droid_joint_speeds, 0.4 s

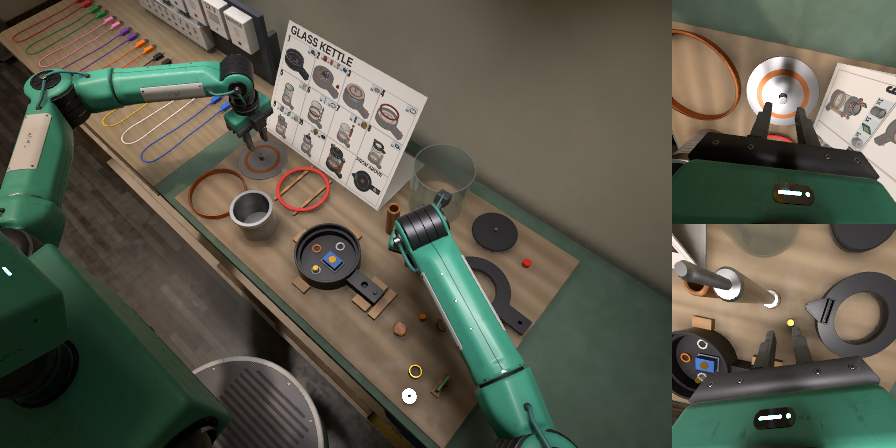R joints 78 44 -79 108 -108 84 -137, 608 -179 87, 25 9 -96, 33 -94 0, 25. L joints 89 54 -93 94 -91 87 -51, 619 334 81, 0 0 -100, 100 -4 0, 34. Torso joints 558. Base. Camera 217 -350 916, 35 37 -86, 65 -75 -6

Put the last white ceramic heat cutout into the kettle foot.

[-0.05, 0.01, -0.02, -0.09, -0.05, -0.09, -0.11, 0.78, 0.00, 0.00, 0.00, 0.00, 0.00, 0.00, 0.00, 0.69, 0.000, 0.000, 0.000, 0.000]
